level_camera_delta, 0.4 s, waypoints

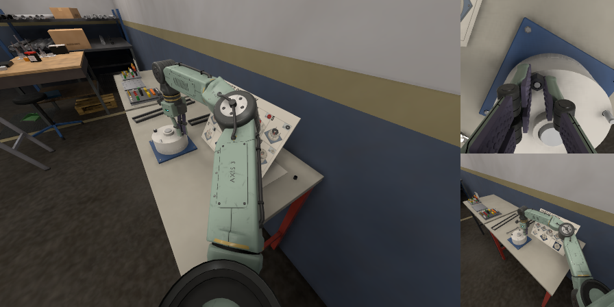R -222 396 587, 0 100 0, -47 0 -88, 12. Base. Head -8 42. Camera 490, 0 67 74, 100 0 0

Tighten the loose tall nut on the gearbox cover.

R502499496500412500515 B500500500
